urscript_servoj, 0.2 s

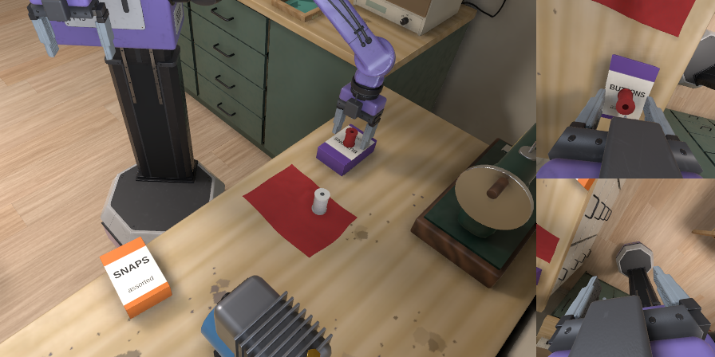R joints 145 1 64 80 116 103 -150, 419 63 322, 0 0 -100, 0 -100 0, 94. L joints 139 23 -53 95 50 -57 -104, 347 618 69, 7 -6 -100, -64 -77 0, 70. Torso joints 749. Camera 1099 400 763, -66 2 -75, -2 100 4
servoj([2.5238, 0.0252, 1.1208, 1.3917, 2.0214, 1.7936, -2.6162]) # right
rq_move(0) # right
servoj([2.4327, 0.4038, -0.9334, 1.6626, 0.8681, -0.9957, -1.8095]) # left
rq_move(66) # left
set_torso([0.749])

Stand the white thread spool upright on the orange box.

servoj([2.5394, 0.0950, 1.1129, 1.4639, 2.0116, 1.7820, -2.6170]) # right
servoj([2.5118, 0.3992, -0.9564, 1.6646, 0.8742, -1.0607, -1.7892]) # left
